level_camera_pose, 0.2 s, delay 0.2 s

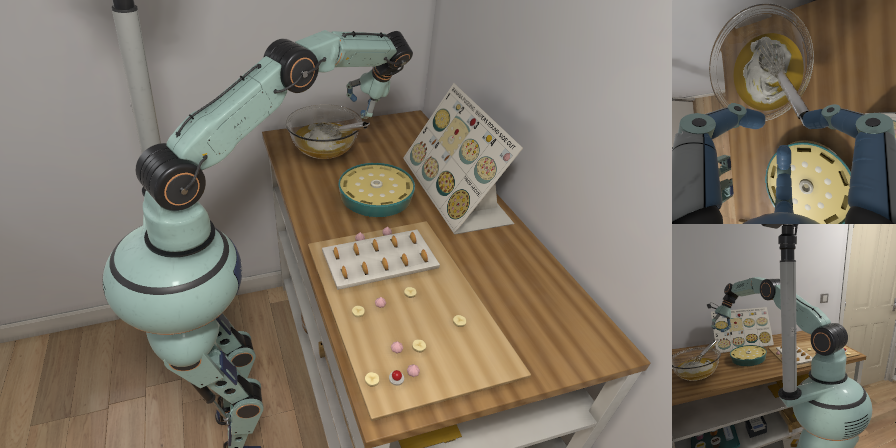R 80 698 1439, -32 85 41, 84 46 -30, 46, tips 0 -31 133, 27 16 133, -26 15 133. Base. Camera 921, 0 63 77, 100 0 0
R520674610468585541584546470046t500500500i500500500m500500500 B500500500

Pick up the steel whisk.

R527680607465582545571555456046m499500500
